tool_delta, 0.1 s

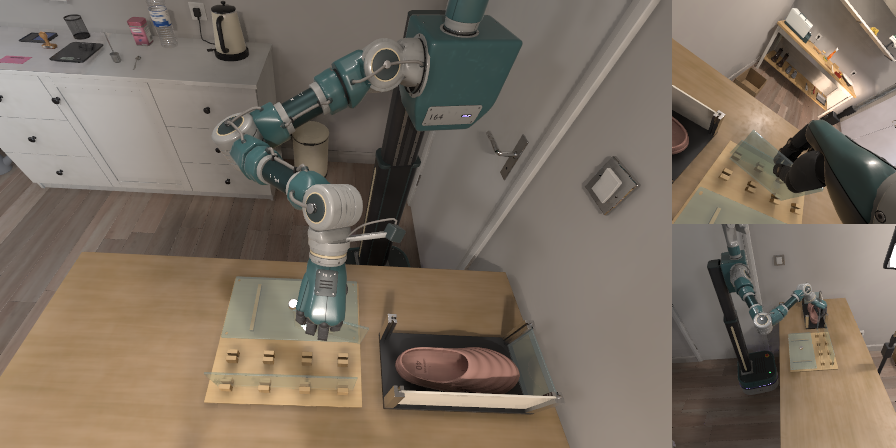R 17 550 223, -1 100 1, -7 1 -100, 0, tips 17 40 123, 22 53 126, 5 51 125, -12 50 121, -27 49 109. Base. Camera 802, 4 77 64, 100 -5 0

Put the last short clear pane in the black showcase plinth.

R516500483502498523500t502536480i497477488m500492496r500497498l500499500 B500500500
